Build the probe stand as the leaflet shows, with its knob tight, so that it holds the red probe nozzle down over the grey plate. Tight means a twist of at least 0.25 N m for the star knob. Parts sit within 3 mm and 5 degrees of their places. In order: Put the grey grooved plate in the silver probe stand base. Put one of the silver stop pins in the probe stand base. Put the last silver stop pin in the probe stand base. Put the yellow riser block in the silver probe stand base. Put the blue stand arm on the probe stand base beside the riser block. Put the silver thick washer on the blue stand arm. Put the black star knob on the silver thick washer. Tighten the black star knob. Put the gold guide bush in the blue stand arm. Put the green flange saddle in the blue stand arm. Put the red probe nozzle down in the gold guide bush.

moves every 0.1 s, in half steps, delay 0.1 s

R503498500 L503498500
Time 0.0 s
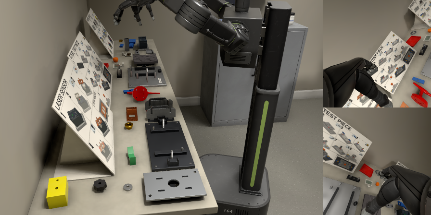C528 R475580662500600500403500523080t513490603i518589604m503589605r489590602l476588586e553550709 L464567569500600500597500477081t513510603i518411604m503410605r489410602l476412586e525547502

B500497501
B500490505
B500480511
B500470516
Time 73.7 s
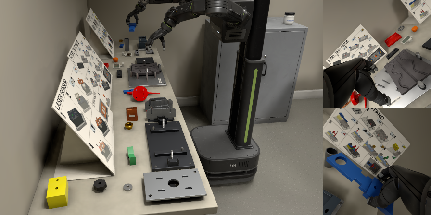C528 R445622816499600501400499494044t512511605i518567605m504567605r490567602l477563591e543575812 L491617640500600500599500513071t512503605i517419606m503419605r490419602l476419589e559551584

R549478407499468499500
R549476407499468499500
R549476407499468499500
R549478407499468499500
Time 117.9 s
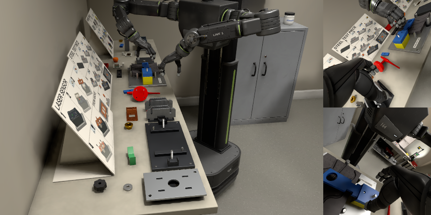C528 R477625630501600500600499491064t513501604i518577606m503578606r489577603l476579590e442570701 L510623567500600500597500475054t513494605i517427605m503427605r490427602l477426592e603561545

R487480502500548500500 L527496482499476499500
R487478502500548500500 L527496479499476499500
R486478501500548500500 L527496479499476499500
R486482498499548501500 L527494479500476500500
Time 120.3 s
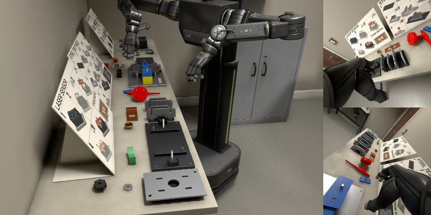C528 R462619620500600500484500401062t513502604i518577606m503577606r489577603l477578590e446563715 L535620545500600500584500555056t513495605i517426605m503427605r490426602l477424591e631568553

R491500492499534501500 L519496485500482500500
R496500496500520500500 L512496492
R499498499500510500500
L503498500500498500500
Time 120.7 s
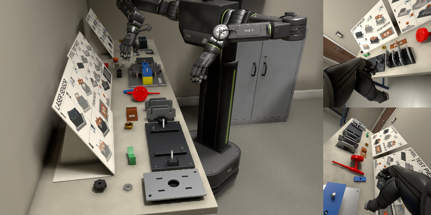C528 R460620618500600500461500408062t513502604i518577606m503577606r489577603l477578590e445563711 L539620542500600500576500565056t513495605i517426605m503427605r490426602l477424591e633569554

hold
hold
hold
B501502499
B504507498
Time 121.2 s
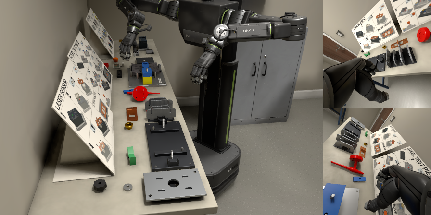C528 R460620618500600500459500409062t513502604i518577606m503577606r489577603l477578590e445563711 L539619542500600500575500566056t513495605i517426605m503427605r490426602l477424591e633569554

B507512497
B510518495
R503500497 B513524493
B517530491
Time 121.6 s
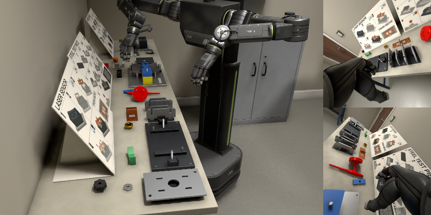C528 R461620615500600500459500409062t513502604i518577606m503577606r489577603l477578590e447563707 L539619537500600500576500565056t513495605i517426605m503427605r490426602l477424591e633569548

B520534490
L503500500 B523539488
B525544487
B527548486
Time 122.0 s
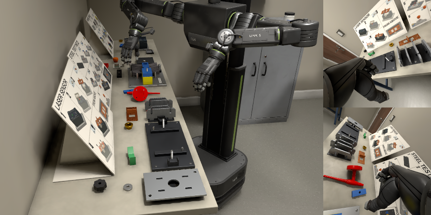C528 R464620600500600500456500410062t513502604i518577606m503577606r489577603l477578590e452563695 L540619520500600500578500562056t513495605i517426605m503427605r490426602l477424591e634569531

B529552485
B532555484
B534558483
B535560482
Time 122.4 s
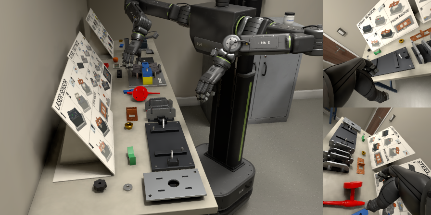C528 R468619580500600500452500412062t513502604i518577606m503577606r489577603l477578590e460563677 L540619497500600500581500559056t513495605i517426605m503427605r490426602l477424591e634569505

B536563481
B538565481
B538566481
B538566480
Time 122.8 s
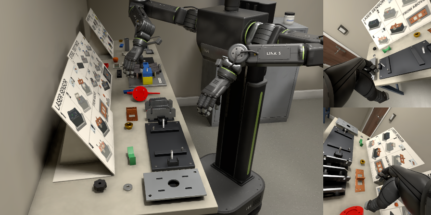C528 R471620556500600500447500415062t513502604i518577606m503577606r489577603l477578590e468563653 L539619469500600500584500554056t513495605i517426605m503427605r490426602l477424591e633569472

B538565480
B539565480
B538564481
B537563482
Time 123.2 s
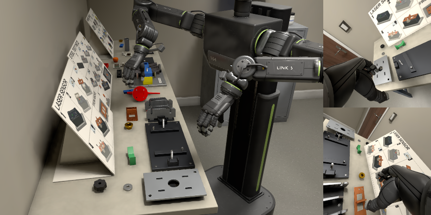C528 R473620532500600500442500419062t513502604i518577606m503577606r489577603l477578590e476563628 L535619441500600500587500549056t513495605i517426605m503427605r490426602l477424591e630569438

B535561482
B534559482
B532556483
B530553485
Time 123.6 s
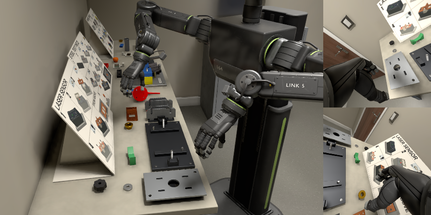C528 R474620508500600500438500422062t513502604i518577606m503577606r489577603l477578590e482563605 L531620414500600500589500545056t513495605i517426605m503427605r490426602l477424591e626569406

B528549486
B526545487
B523540488
B520535489
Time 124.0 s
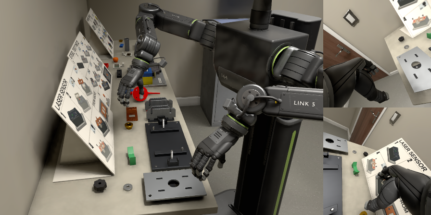C528 R473620490500600500435500424062t513502604i518577606m503577606r489577603l477578590e485563585 L527620394500600501591500541056t513495605i517426605m503427605r490426602l477424591e621569381

B517530491
B514525493
B511519495
B508514496
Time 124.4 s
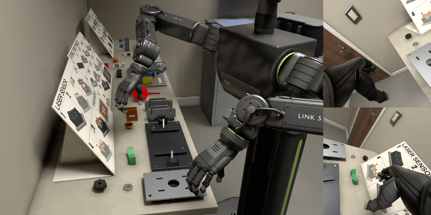C528 R473620479500600500433500426062t513502604i518577606m503577606r489577603l477578590e487563573 L524620382500600501592500539056t513495605i517426605m503427605r490426602l477424591e617569365

B504508497
hold
hold
hold
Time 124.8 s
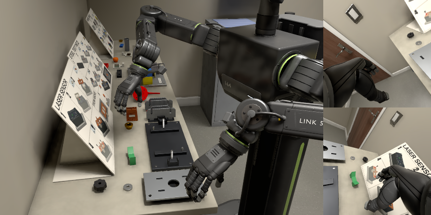C528 R473620477500600500432500426062t513502604i518577606m503577606r489577603l477578590e488563570 L523620379500600500592500538056t513495605i517426605m503427605r490426602l477424591e616569361

hold
hold
hold
hold
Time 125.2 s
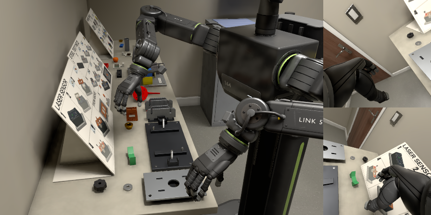C528 R473620477500600500432500426062t513502604i518577606m503577606r489577603l477578590e488563570 L523620379500600500592500538056t513495605i517426605m503427605r490426602l477424591e616569361

hold
hold
Rt500498500i499503500m500491498r500496499
Rt500494500i497507500m500476489r500482494l501492502
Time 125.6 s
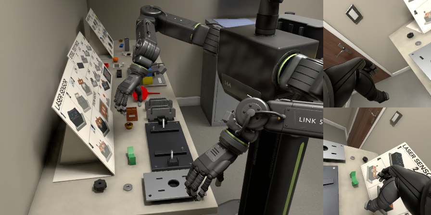C528 R473620477500600500432500426062t513502604i518577606m503577606r489577603l477578590e488563570 L523619379500600500592500538056t513495605i517426605m503427605r490426602l477424591e616569361

Rt500490500i496511499m501463470r501462479l504467497
Rt500490499i496509498m502471464r502461460l506454478
Rt500493499m502483469r503476462l505465462
Rr502492476l503485465
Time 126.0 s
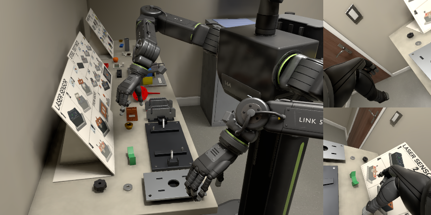C528 R473620477500600500432500426059t512492604i514588604m505539574r491536574l481538581e488563570 L523619379500600500592500538056t513495605i517426605m503427605r490426602l477424591e616569361

Rm500498493l500499480
Rr500500498
Rr500500496l500501496
Rt500504501i500496501e500510500 Le500512500
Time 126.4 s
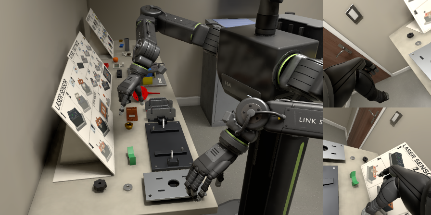C528 R473620477500600500432500426060t513490603i513589604m505536563r492534559l482532552e488563570 L523619379500600500592500538056t513495605i517426605m503427605r490426602l477424591e616569361

R502502491t500502501i500499501r500500498
R503508476500498500500t500502501i500498501r500500499
R505514453500496500500t500503501i500497501
R505522429500494500500t500502501
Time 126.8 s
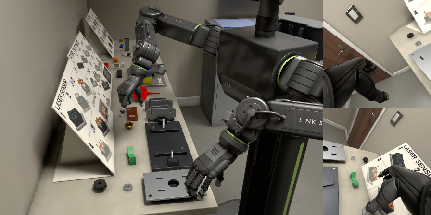C528 R473620476500600500433500426057t513492604i513587604m505536563r492534556l482533550e487564568 L523619379500600500592500538056t513495605i517426605m503427605r490426602l477424591e616571361

R507526415500492500500t500505500i500494499
R507528409499492501500t500504499i500496498e463496401
R506530408499492501500t500504499i500495495
R506530408499492501500t500507495i499496494
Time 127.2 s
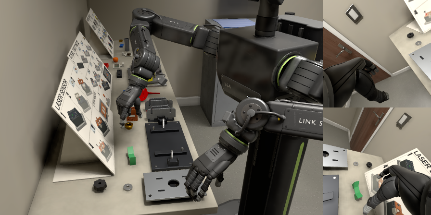C528 R473625461500600501436501423050t513496604i513580604m505536563r492534556l482533550e481563555 L523619379500600500592500538056t513495605i517426605m503427605r490426602l477424591e616570361

R507530406499492501500t500506493i500496494
R508528405497492500500t500507488i500496494e485512400
R508528405497492500500t500503493i500495494
R505530405497492500500t500504493i500495494
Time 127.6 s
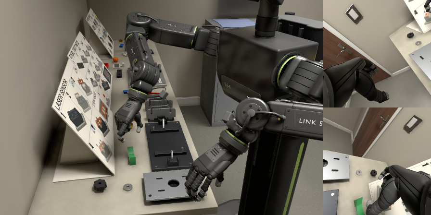C528 R474630445500600501440501420037t513505597i513574596m505536563r492534556l482533550e477564538 L523620379500600500592500538056t513495605i517426605m503427605r490426602l477424591e616571361

R503534413499492501500t500505495i500495496
R501540428499492501500i500496498
R499550445t500504499i500499500
R495556458499496501500t500506499i501494499m500500499r500500499
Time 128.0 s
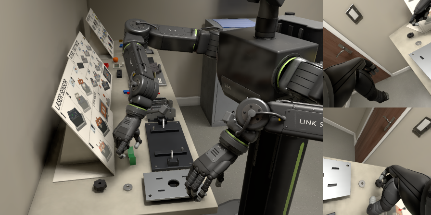C528 R474636431500600501443501418029t513510591i513568591m505536563r492534556l482533550e476568523 L523620379500600500592500538056t513495605i517426605m503427605r490426602l477424591e616571361

R493560466499496501500t500502500i500497500m501500500r499500500e502538456
R493562469t500505499i500495499m500500499r500500499 Le497492500
R494558473497496500500t501508498i501492498m500500497r500500498l500500498e505536464
R495550479t500499500i500498500m499500500r501500500l501500500
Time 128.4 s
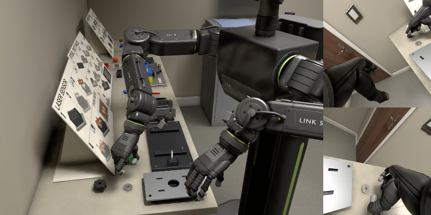C528 R474646424500600501445501416022t513515590i513563591m505536562r491534555l482533550e476574515 L523620379500600500592500538056t513495605i517426605m503427605r490426602l477424591e616570361

R495530487t500498501i499502501m500500501r500500501l500500501
Rt500496501i499505501l500500501
R500504500
Ri500501500
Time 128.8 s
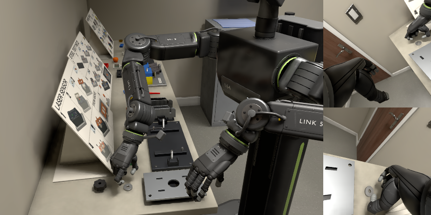C528 R473651422500600500446500416023t513515591i513564591m505536562r492534556l482533550e477578511 L523620379500600500592500538056t513495605i517426605m503427605r490426602l477424591e616571361

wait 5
R499498504
hold
hold
hold
R502508504
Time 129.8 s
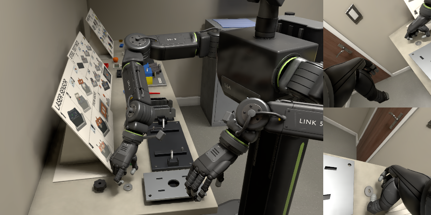C528 R473651422500600500446500416023t514515590i513564591m505536562r492534556l482533550e477578512 L523620379500600500592500538056t513495605i517426605m503427605r490426602l477424591e616571361

R500518506
R500526506
R500528506
R499520504
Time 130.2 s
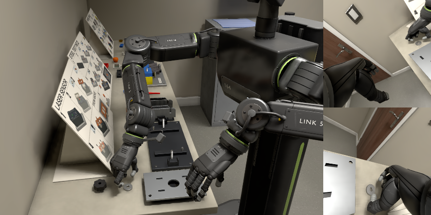C528 R473654422500600500446500416023t514515590i513564591m505536562r492534556l482533550e477580512 L523620379500600500592500538056t513495605i517426605m503427605r490426602l477424591e616571361

hold
R500502503
hold
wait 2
R501502501
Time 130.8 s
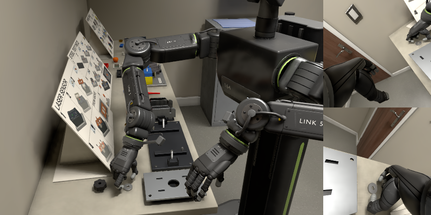C528 R472656422500600500446500416023t514515590i513564591m505536562r492534556l482533550e477582511 L523620379500600500592500538056t513495605i517426605m503427605r490426602l477424591e616571361

R501506501
R501508501
R500508503
R500508503
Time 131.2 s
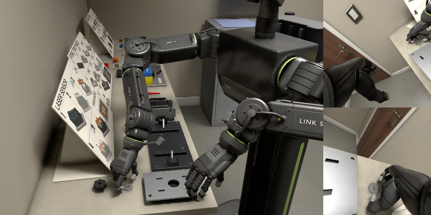C528 R472658422500600500446500416023t514515590i513564591m505536562r492534556l482533550e477582511 L523620379500600500592500538056t513495605i517426605m503427605r490426602l477424591e616571361

R502508504
R502506504
R503506503
R501508501
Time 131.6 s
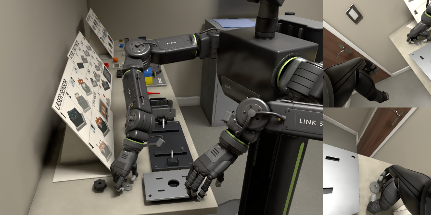C528 R472659422500600500446500416023t514515590i513564591m505536562r492534556l482533550e477583511 L523620379500600500592500538056t513495605i517426605m503427605r490426602l477424591e616571361

R501508501
R500508503
R500506503
hold
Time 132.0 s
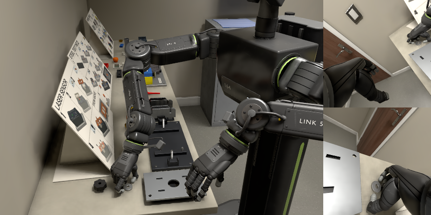C528 R472660422500600500446500416023t514515590i513564591m505536562r492534556l482533550e478585511 L523620379500600500592500538056t513495605i517426605m503427605r490426602l477424591e616571361

hold
Rt500502500i500498501
Rt500505500i500495501
hold
Ri500495500
Ri500495500
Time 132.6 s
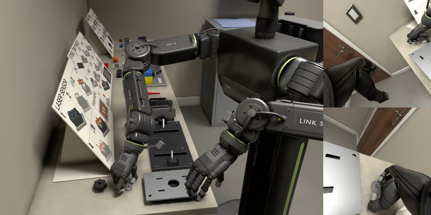C528 R472661422500600500446500416018t514518590i514561591m505536562r492534556l482533550e478585511 L523620379500600500592500538056t513495605i517426605m503427605r490426602l477424591e616571361

Rt501502500i501495500
hold
Rt500499500i500499500
R501500501t500502499i500498499m500500498r500500498l500500499
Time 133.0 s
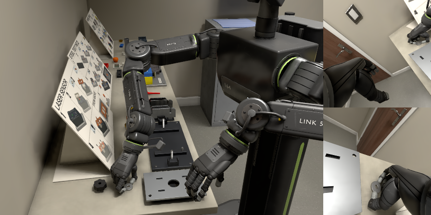C528 R472661422500600500446500416014t514520591i515557591m505536562r492534556l482533550e478585511 L523620379500600500592500538056t513495605i517426605m503427605r490426602l477424591e616571361

Rt500504499i500496499m500500497l501500498
Rr500500497
Rt500505499i501495499m500500497l501500498
Rm500500497r500500498l501500498
Ri501494499r500500498
Rm500500497r500500498l500500498
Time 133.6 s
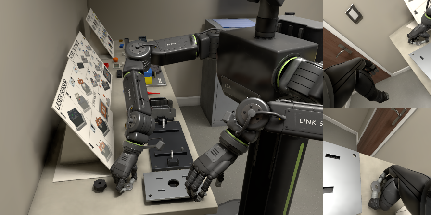C528 R472661422500600500446500416013t514521590i515556591m505537558r492534552l483533547e478585511 L523619379500600500592500538056t513495605i517426605m503427605r490426602l477424591e616571361

R500496503
R502488504m500500498r500500498l500500498
R502482504m500500498r500500498
R500476503t500503499i500496498m500501498r500501498l500501498
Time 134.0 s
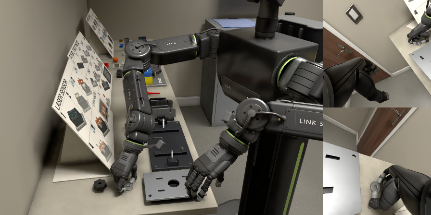C528 R472660422500600500446500416012t514521591i515556592m505537555r492533550l482533545e478584511 L523620379500600500592500538056t513495605i517426605m503427605r490426602l477424591e616571361

R500474503t500501499i500498499m500501500r500501499l500501500
R501474501m500500502r500502500
R501478501r500501501
Rm500500502l500500501
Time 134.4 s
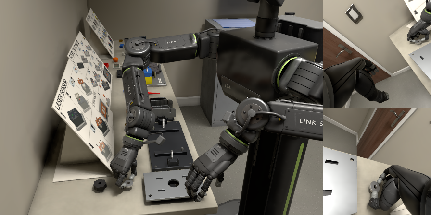C528 R472656422500600500446500416012t514521591i514556592m505537555r492535549l482534544e477582512 L523620379500600500592500538056t513495605i517426605m503427605r490426602l477424591e616571361

hold
hold
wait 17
R502492504 L492498506
R502484504 L482498508
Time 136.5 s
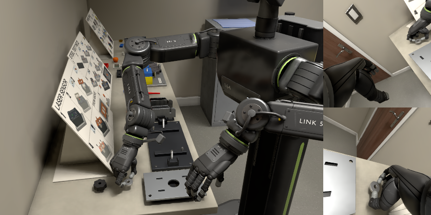C528 R472655422500600500446500416013t514521591i514556592m505537556r492535550l482534545e477581512 L523620379500600500592500538056t513495605i517426605m503427605r490426602l477424591e616571361

R503474506 L467498513
R505466507 L457498515500498500500
R505462507 L448498518
R503460508e499470507 L446498518
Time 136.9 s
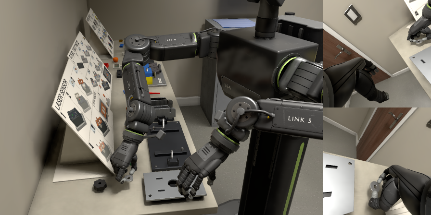C528 R473651423500600500446500416013t514521591i514556592m505537556r492535550l482534545e477579513 L518620381500600501592499539056t513495605i517426605m503427605r490426602l477424591e611568360

R503460514 L447498520499498501500
R505460521 L446498521
R507460534 L443498524499498501500
R509458543 L439502531
